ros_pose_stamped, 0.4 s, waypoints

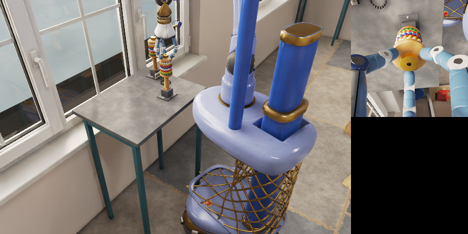R 389 125 1025, 0 1 -100, -91 42 0, 37, tips 0 -27 147, 23 13 147, -23 13 146. Base. Camera -609 891 1609, 62 -51 -60, -64 -76 -2
pose: {position: {x: 0.3892, y: 0.1255, z: 1.0246}, orientation: {x: -0.540, y: 0.842, z: 0.002, w: 0.002}}
gripper: {position: 0.0372}
thumb: {thumb_x: 0.0000, thumb_y: -0.0267, thumb_z: 0.1470}
index: {index_x: 0.0230, index_y: 0.0130, index_z: 0.1472}
middle: {middle_x: -0.0231, middle_y: 0.0132, middle_z: 0.1463}
base: {forward: 0.0000, left: 0.0000, turn_left: 0.000}

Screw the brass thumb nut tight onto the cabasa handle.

pose: {position: {x: 0.3889, y: 0.1254, z: 1.0246}, orientation: {x: -0.537, y: 0.844, z: 0.001, w: 0.002}}
gripper: {position: 0.0304}
thumb: {thumb_x: 0.0000, thumb_y: -0.0227, thumb_z: 0.1460}
index: {index_x: 0.0198, index_y: 0.0119, index_z: 0.1470}
middle: {middle_x: -0.0220, middle_y: 0.0121, middle_z: 0.1472}
base: {forward: 0.0003, left: 0.0003, turn_left: 0.000}
